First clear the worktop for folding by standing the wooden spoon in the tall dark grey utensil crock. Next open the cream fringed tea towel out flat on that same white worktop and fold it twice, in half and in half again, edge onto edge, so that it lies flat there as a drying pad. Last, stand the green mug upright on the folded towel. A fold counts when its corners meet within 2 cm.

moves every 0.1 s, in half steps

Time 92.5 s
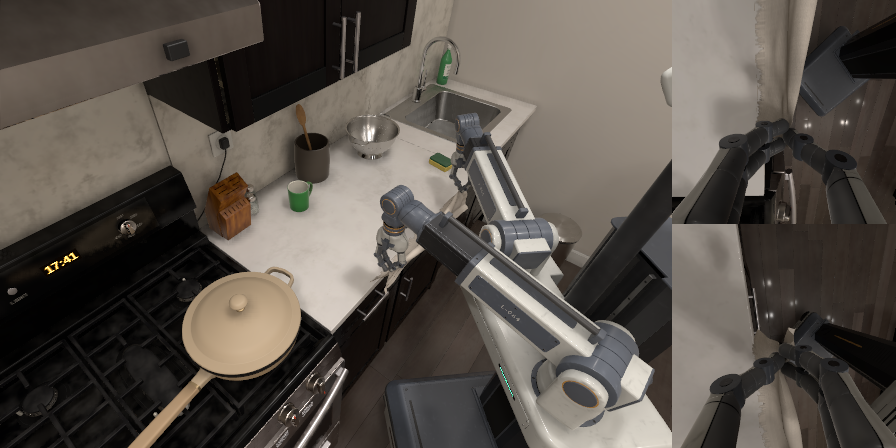C544 R625714518518597485575477438000t500492646i512502647m488503647e617659502 L548715423506600495577493436000t500507646i512497647m488495647e562657407

R522534482482500478500 L520534480485500483500
R509532492485500483500 L509534492490500487500
R502520497 L502520497
L500506497
L500498497500500500500
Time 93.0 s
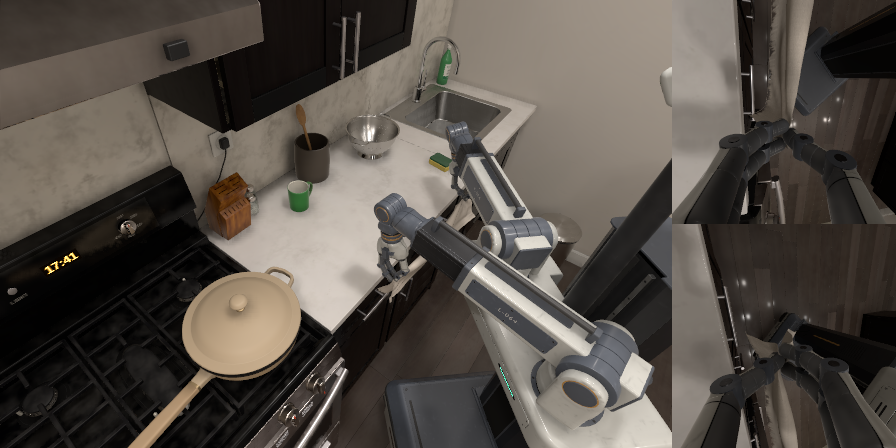C544 R628720516530592475571461441000t500492646i512502647m488503647e614667506 L551721421515598488576481438000t500507646i512497647m488495647e559663409

hold
hold
L501498498
hold
hold
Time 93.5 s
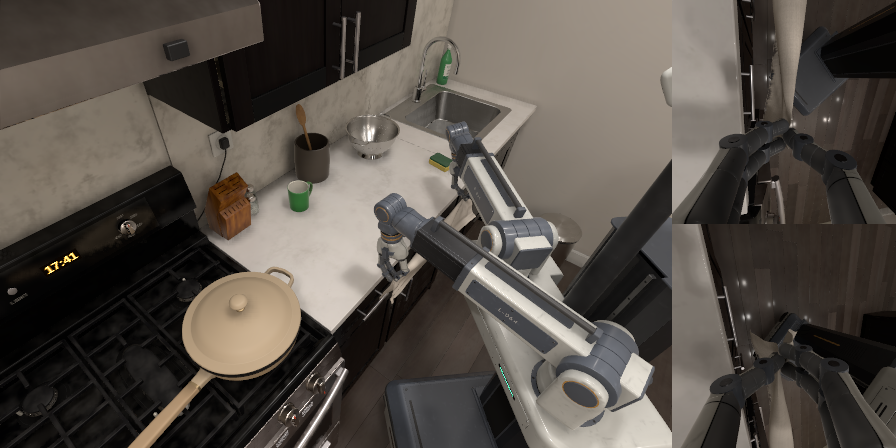C544 R628720516530592475571461441000t500492646i512502647m488503647e614667506 L551721421515598488576481438000t500507646i512497647m488495647e559663409

hold
hold
hold
hold
hold
